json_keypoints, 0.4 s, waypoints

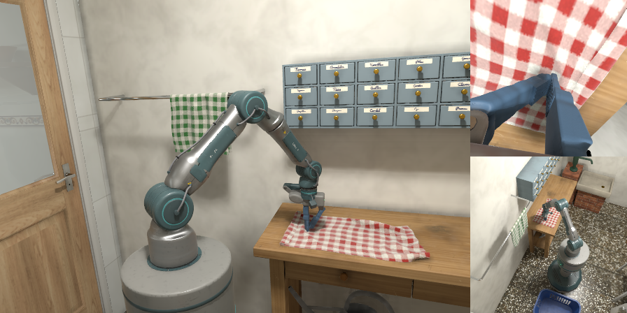R 102 -567 863, 1 0 -100, 65 76 1, 0. Camera -977 181 1509, 90 -37 -25, -40 -92 -7
{"arm": {"points": [101.0, -567.5, 983.1, 95.5, -575.1, 863.1, 108.4, -559.8, 863.2]}}

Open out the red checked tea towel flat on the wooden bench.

{"arm": {"points": [140.7, -527.7, 980.9, 135.2, -535.2, 860.8, 148.2, -519.9, 860.9]}}
